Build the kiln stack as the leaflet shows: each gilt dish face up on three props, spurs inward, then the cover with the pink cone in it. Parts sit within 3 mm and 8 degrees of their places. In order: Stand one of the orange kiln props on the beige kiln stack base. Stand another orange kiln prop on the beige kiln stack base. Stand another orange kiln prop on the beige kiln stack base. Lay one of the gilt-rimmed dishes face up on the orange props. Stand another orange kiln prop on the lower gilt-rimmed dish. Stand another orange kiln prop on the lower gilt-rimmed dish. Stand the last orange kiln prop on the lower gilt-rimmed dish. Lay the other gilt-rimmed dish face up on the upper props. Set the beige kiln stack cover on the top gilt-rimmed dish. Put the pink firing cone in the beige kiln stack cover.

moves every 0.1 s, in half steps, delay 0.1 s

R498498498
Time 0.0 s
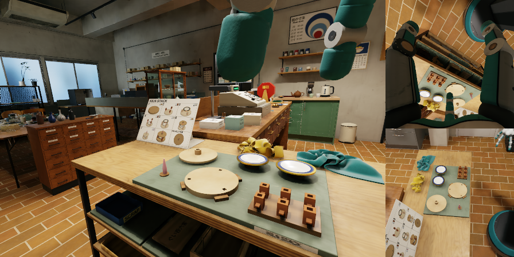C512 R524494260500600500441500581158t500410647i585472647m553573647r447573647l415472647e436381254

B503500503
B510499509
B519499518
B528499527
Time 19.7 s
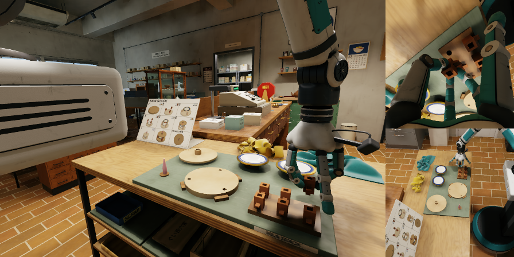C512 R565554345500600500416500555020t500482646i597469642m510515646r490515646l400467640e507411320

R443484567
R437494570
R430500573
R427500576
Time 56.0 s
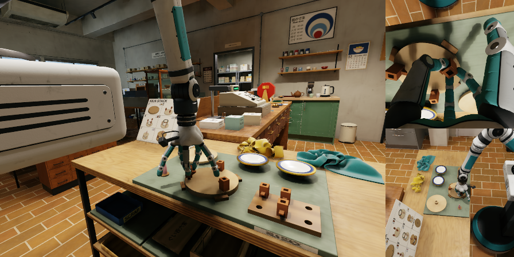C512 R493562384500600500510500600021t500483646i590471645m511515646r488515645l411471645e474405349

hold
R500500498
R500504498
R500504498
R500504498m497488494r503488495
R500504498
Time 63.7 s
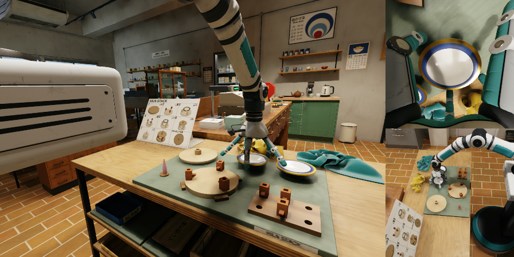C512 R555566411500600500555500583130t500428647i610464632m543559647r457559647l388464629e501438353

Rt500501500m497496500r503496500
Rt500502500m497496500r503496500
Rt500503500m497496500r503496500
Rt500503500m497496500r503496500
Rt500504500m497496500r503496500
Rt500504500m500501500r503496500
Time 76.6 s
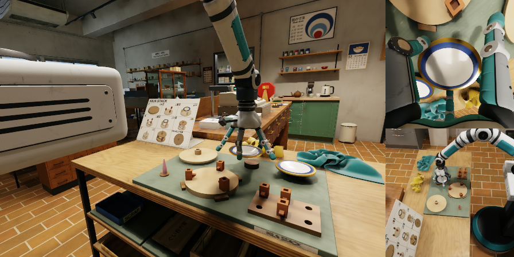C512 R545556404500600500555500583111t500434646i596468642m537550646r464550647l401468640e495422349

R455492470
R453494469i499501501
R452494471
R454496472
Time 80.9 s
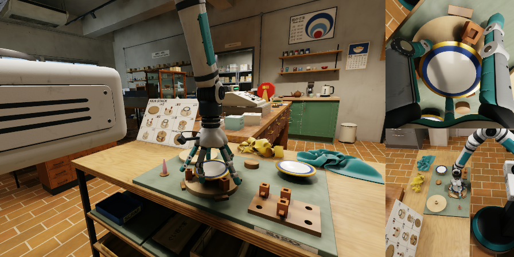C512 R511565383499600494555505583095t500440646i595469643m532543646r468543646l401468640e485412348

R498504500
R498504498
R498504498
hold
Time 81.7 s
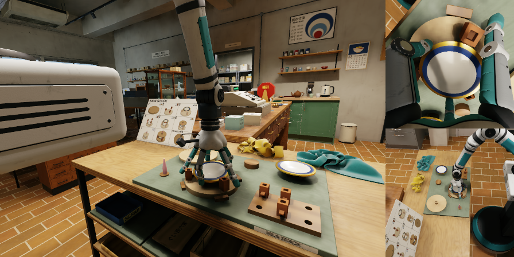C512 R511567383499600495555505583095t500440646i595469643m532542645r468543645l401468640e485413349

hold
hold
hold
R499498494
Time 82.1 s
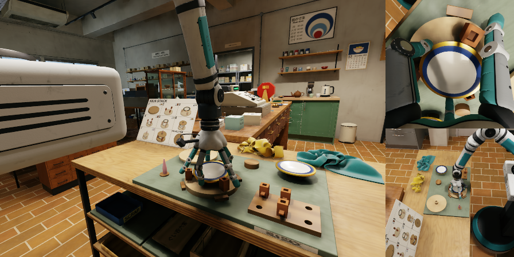C512 R511567383499600495555505583095t500440646i595469643m532542645r468543645l401468640e485413349

R497498491
R497500491
hold
hold
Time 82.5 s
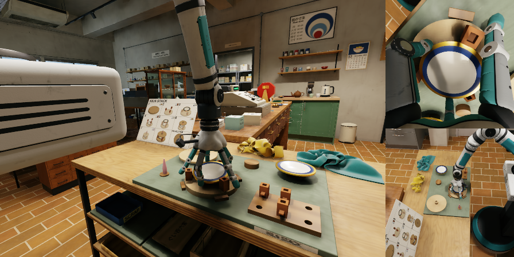C512 R511567382499600495555505583095t500440646i596470643m532542645r468543645l401468640e485412349

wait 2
Ri506498496m495494500r505494500l497499498
hold
Ri504499498
Ri504498497l497499498
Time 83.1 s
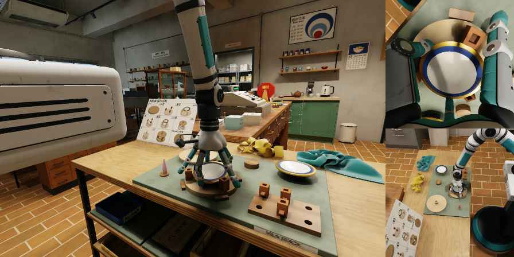C512 R511567382499600495555505583095t500441646i599469641m532543646r468543646l399467639e485412349

Rt500515498i505498496
Ri507498495l497499498
Ri507498495r506493499
hold
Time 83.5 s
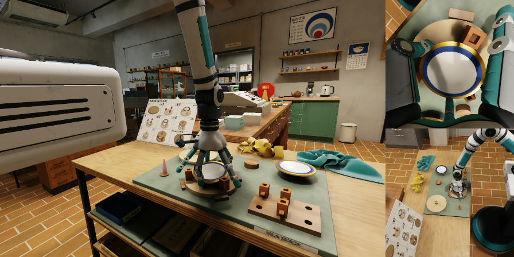C512 R511567382499600495555505583096t500441646i605466636m532543646r468543646l396466637e485412349

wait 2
R503502496
hold
R502502498
R500502498i503499497r505494500l497499498
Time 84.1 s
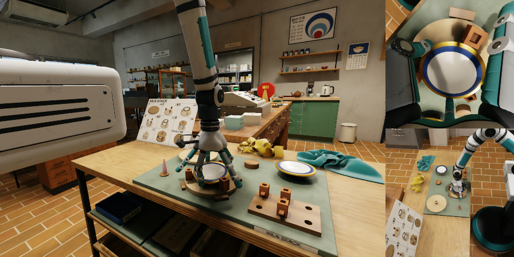C512 R511567382499600495555505583095t500441646i607466635m533543646r468543645l395466636e485413349

Rm497497500
Rl497499498
Rl497499498
Rt500499500i503499498m503504500r497504500
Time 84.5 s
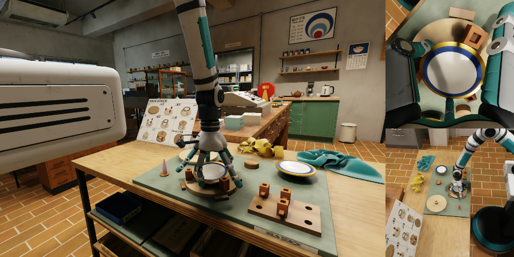C512 R511567382499600495555505583096t500441646i606466635m533543645r468544646l393465635e485413349

Rt500499500m505506500r495506500l497499498
Ri503499497m505506500r495506500
Rt500501500m504506500
Ri501500500m503504501r500499500l498499498
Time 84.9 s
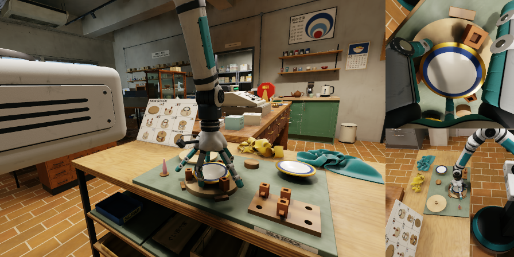C512 R511567382499600495555505583103t500440646i609465633m535546645r464549646l391465633e485413349

Ri498500502m501501501r503496500l498499498
Ri499500501m499499501r505494500l498499498
Ri501500500m498498502l498499497
Rm498498502r504496500l498499497
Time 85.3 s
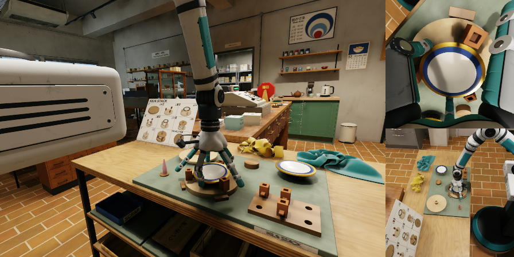C512 R511567382499600495555505583103t500440646i608465633m536547645r465548646l389464630e485413349

Rm498497501l498500498
Rt500502500m497497501r502498500l500501500
Rm497497500r500499500
Rr499499500
Rt500500499m503505500r495506500
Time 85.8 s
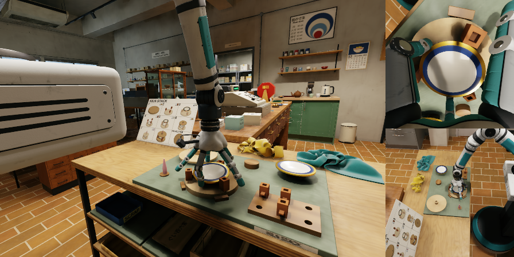C512 R511567382499600496555504583102t500439646i609465633m535546646r467546646l388464629e485413349

Rt500499500m504507500r495507500
Rt500500501m505507500r496507500
Rt500500501m505506500r497506500
Rt500501500m506506500r499503500
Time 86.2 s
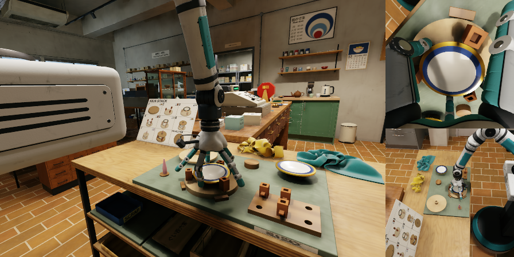C512 R511567382499600495555504583110t500438647i609465633m537549645r462553646l388464629e485413349

R500502498r500501500
Rm505505500r500499500
hold
Rm503503500
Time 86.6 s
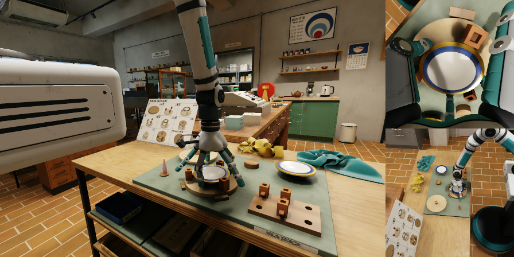C512 R511567382499600495555505583114t500439646i609465633m540552645r461555646l388464629e485413349

Rm502501501
Rm500499501
Rm499498502
Rm498498502
Rt500491499m502503500r497503500
Rt500488498m505507499
Rt500488498r498503500
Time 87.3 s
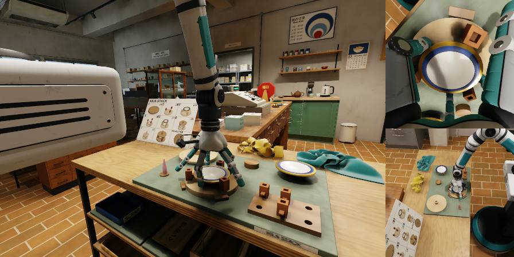C512 R511567382499600496555504583118t500434646i609465633m540552646r459556646l388464629e485413349

Rt500495500m505506499r498503500
Rt500500501m505506499
Rt500501502m505506499
Rt500499501m505505499r499502500
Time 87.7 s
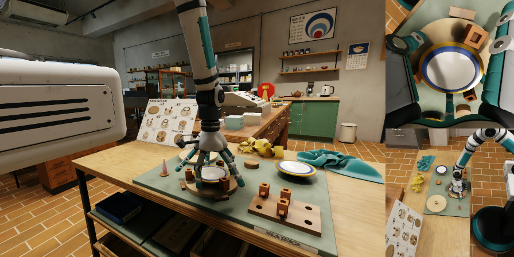C512 R511567382499600495555504583129t500426645i609465633m543556645r457559646l388464629e485413349

Rm503503500
Rt500497500m501501501
Rt500497500m498498502r500501501
Rt500497500r500501501
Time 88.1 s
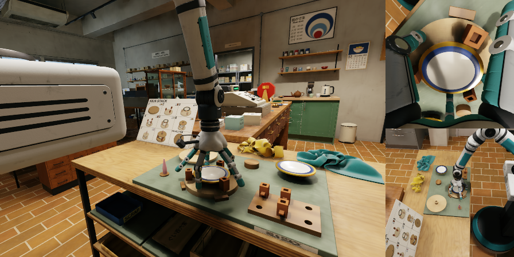C512 R511567382499600495555505583135t500424646i609465633m547561645r456560646l388464629e485413349

Rm497499502r499502500
Rm497499502r498503500
Rm497500502r497503500
R501496496m497501501r498502500
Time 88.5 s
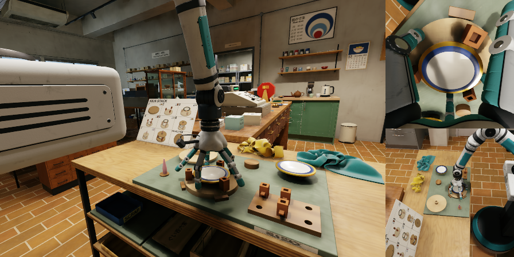C512 R511567382499600496555504583138t500422646i609465633m547560646r455562647l388464629e485413349

R500488498m498502501
R502476498i501499499m500502500r501499500
R502466498i502499498
R503462496502500498500
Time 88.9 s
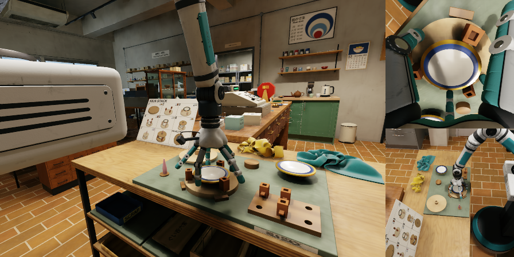C512 R511564382499600495555505583139t500422646i609465633m545562647r454563647l388464629e485411348

R501462496504500499500i502499498
R501466494504500499500m501500500
R503470494504500499500t500501500
R503478494504500499500i502499498
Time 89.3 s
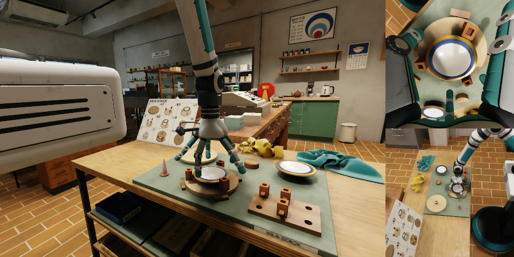C512 R511557382500600497555502583139t500422646i610465632m545563647r455563647l388464629e482405344

R501486496504500501500
Ri502499498
R500498498502500500500i503499498
hold
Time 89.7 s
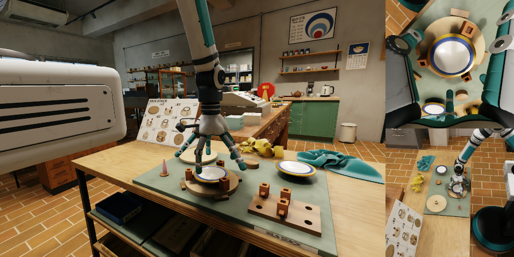C512 R512554381500600500555500583139t500422646i610464632m546563647r455563647l388464629e481403341

Ri502499498
R501496496t500502500m499499500r501499500l499499500
R505492495500496500500t500505500m497496500r503496500
R510488492500490500500t500508501m495494500r505494500
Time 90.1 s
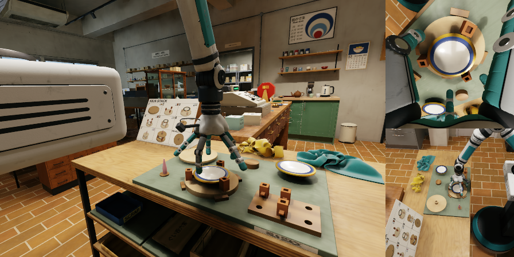C512 R512554381500600500555500583137t500424646i613463629m545562647r455562647l387463628e481402341

R519488487500480500500t500510500m494492500r506492500
R526492480500474500500t500508500m494491500r506491500
R529496477500470500500t500506500m493491500r506491500
R529498477500470500500t500505500m493491500r506491500
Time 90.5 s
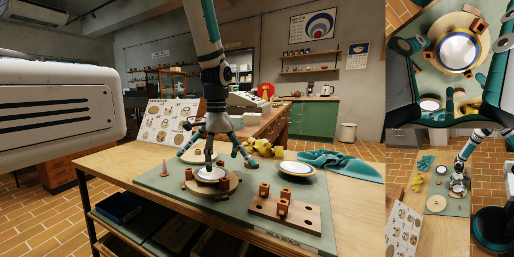C512 R516552379500600500544500590117t500434647i613463629m539554647r461554647l387463629e482402339

R529500477500470500500t500505500m493491500r507491500
R529500477500470500500t500507500m493491500r507491500
R529498477500470500500t500508500m493491500r507490500
R529498477500470498500t500508500m493491500r507490500
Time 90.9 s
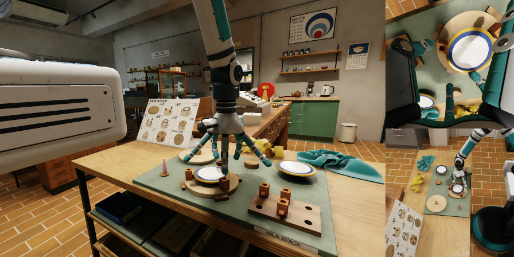C512 R522552375500600500522500597095t500440647i613463629m531543647r469543647l387463629e486402336

R529496477500470498500t500509500m493490500r507490500
R529496477500470500500t500510500m493490500r507490500
R529496477500470500500t500510500m493490500r507491500
R529498477500470500500t500511500m497495500r503496500
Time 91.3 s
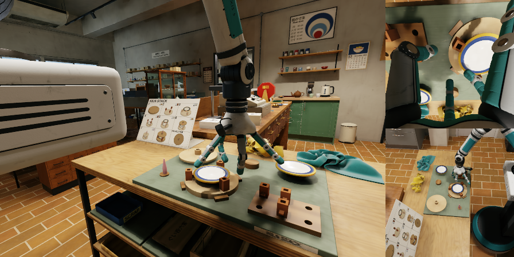C512 R529552370500600500497500600065t500454647i613463629m522530647r478530647l387463629e489402334

R529498477500470500500t500511500m497496500r503496500
R529498477500470500500t500511500
R529498477500470498500t500502499m497496499r503496499
R529500477498472498500t500501500m500499500r501499500
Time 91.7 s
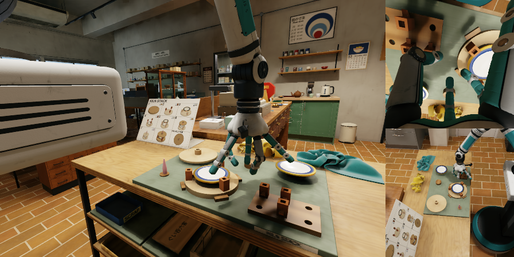C512 R535552365499600500474499597047t500467647i613463629m518525647r482525647l387463629e492403331

R527500476498470500500
R527498476500470500500t500506498i499501501m498497498r502497498l501500501
R529498477500470500500t500501500i500501500m500501500r499500500l500501500
R531498477500470500500t500501500m499500500r500500499l500501500
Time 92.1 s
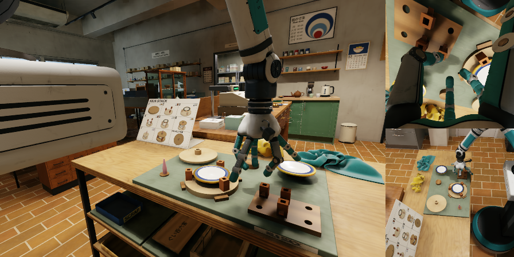C512 R541552360500600500453500588042t500469646i612464630m517523646r483523646l387463629e495404328

R528498479500470500500t500503499i498500501m498497499r502498499l501500501
R528496479500472498500t500501501i501499499m501501501r499501501l497499497
R529496477500470498500t500500501i501499499m501502501
R529498477500470500500l498499498
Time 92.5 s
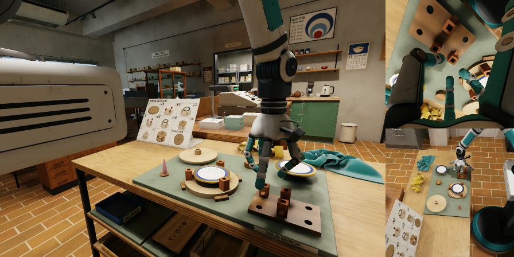C512 R548551356500600500435500576042t500470646i612463629m517523646r483523646l389464631e498405326

R528504479500470500500m501501500l498499498
R526510480500472500500r500501500
R520520481500476500500l499500499
R515524484500484498500
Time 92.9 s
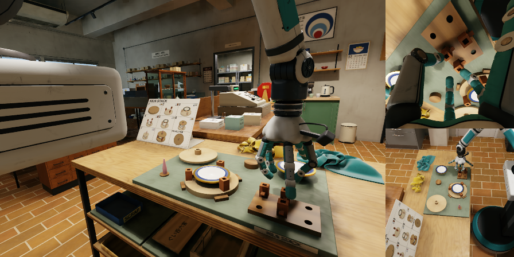C512 R553553352500600500421500562045t500470647i613463629m518525647r482524647l387463629e502407324

R508522491500492498500
R501516496
R498508500
hold
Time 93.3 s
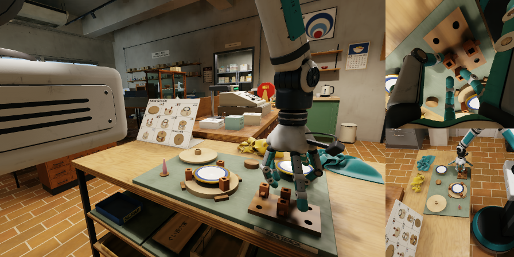C512 R556558350500600500417500555045t500470647i613463629m518525647r482525647l387464629e505410324

hold
R498498498
hold
R498502500
R498506502
R498512502
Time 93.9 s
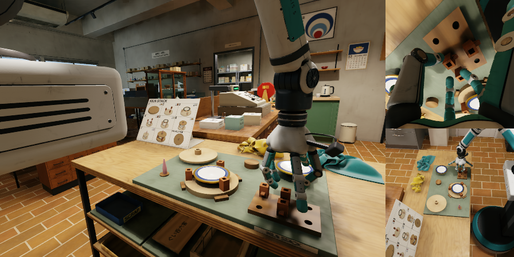C512 R556558350500600500417500555045t500470647i613463629m518525647r482525647l387464629e505411324

R500514502
R500518502
R500520500
R496520499
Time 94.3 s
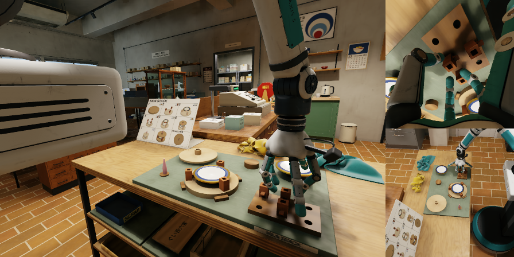C512 R556562351500600500417500555045t500470647i613463629m518525647r482525647l387464629e506413325

R496516499
R496510499
R498506498
hold
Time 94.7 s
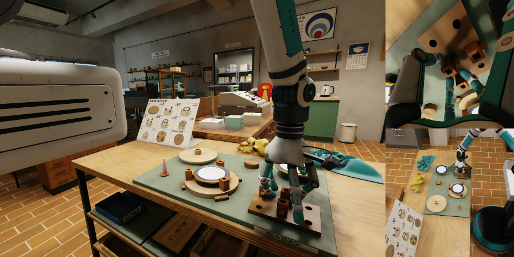C512 R555565351500600500417500555045t500470647i613463629m518525647r482525647l387464629e508416326

R498500500
hold
hold
R500498498t500502500m499498500r501498500
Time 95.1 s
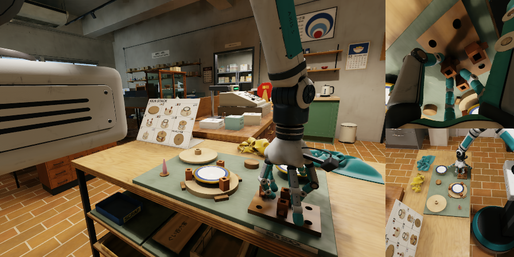C512 R555566351500600500417500555045t500470647i613463629m518525647r482525647l387464629e508416326

R503496496t500505500m497496500r503495500
Rt500505500m497496500
Rt500505500m497496500r503495500
Rt500505500m497496500r504495500
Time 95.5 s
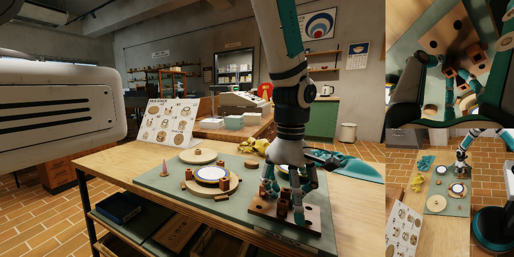C512 R556566351500600500417500555036t500474647i613463629m515521647r485521647l387464629e508416326

Rt500505500m497496500r504495500
Rt500505500m497495500r504495500
Rt500505500m497495500r504495500
Rm496495500r501499500
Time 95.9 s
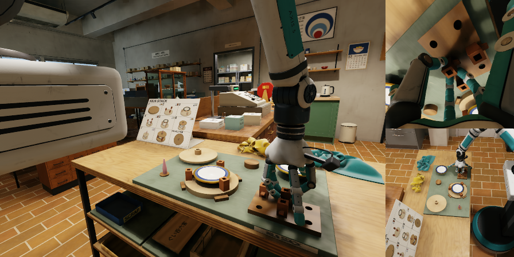C512 R556566351500600500417500555025t500480647i613463629m513517647r488516647l387464629e508416326

Rt500503498m498497498r503496498l501500501
Rt500509495i496501504m495494495r505492495l504501503
Rt500515491i494502505m493490492r508488492l506502505
Rt500516491i494502505m493489493r508487492l506502505
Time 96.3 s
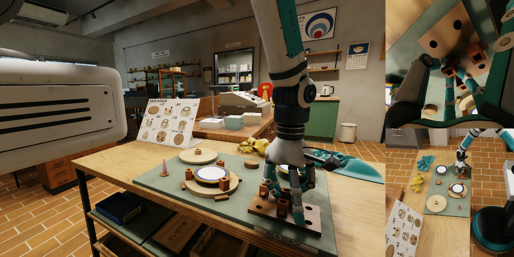C512 R556566351500600500417500555021t500481647i611464631m510515646r490515647l390464631e508416326

R498492500i494502505l506502505
R498486500i494502505l506502505
R498482500i494502505l506502504
R498478498i494502504l506502504
